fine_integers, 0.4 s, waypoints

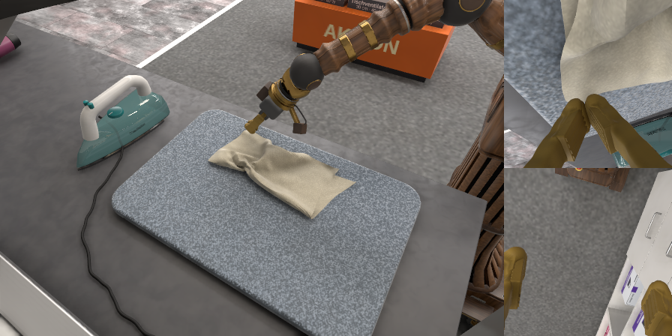R 364 24 1151, 0 -1 -100, 0 100 -1, 100. L 642 509 968, 55 18 -81, -9 98 16, 0. Camera 281 1039 1532, 38 -55 -75, -84 -54 -3
36408,2441,115114,9,31411,-81,10000,64162,50909,96842,-497,25372,2343,0

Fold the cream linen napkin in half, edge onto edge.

36368,2412,115124,8,31396,-59,10000,47463,53058,99855,-3371,28447,2408,0
